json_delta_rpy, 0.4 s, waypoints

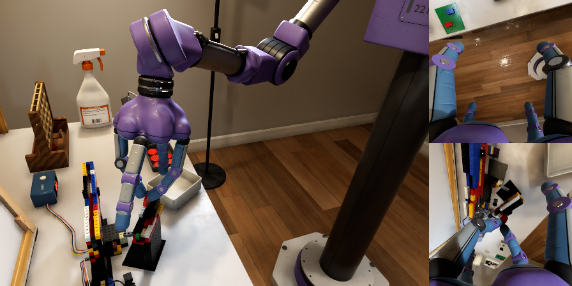R 764 -325 183, 29 13 -95, -49 87 -3, 1, tips 0 -10 179, 117 0 176, 0 11 179, -117 0 176. L 736 258 256, 0 0 -100, 0 -100 0, 195, tips 0 110 179, 110 0 179, 0 -110 179, -110 0 179. Camera 1049 19 590, -68 -48 -56, -61 79 6

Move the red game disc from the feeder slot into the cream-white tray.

{"right": {"position": {"x": -75.1, "y": -27.2, "z": 1.3}, "rotation": {"roll": -11.5, "pitch": 4.2, "yaw": 7.0}, "grip": 0.00, "thumb": {"thumb_x": 0.0, "thumb_y": 10.2, "thumb_z": -6.1}, "index": {"index_x": -1.2, "index_y": 0.0, "index_z": 0.5}, "middle": {"middle_x": 0.0, "middle_y": -15.0, "middle_z": -9.1}, "ring": {"ring_x": 1.2, "ring_y": 0.0, "ring_z": 0.5}}, "left": {"position": {"x": 0.0, "y": 0.2, "z": 0.1}, "rotation": {"roll": 0.1, "pitch": 0.0, "yaw": 0.0}}}
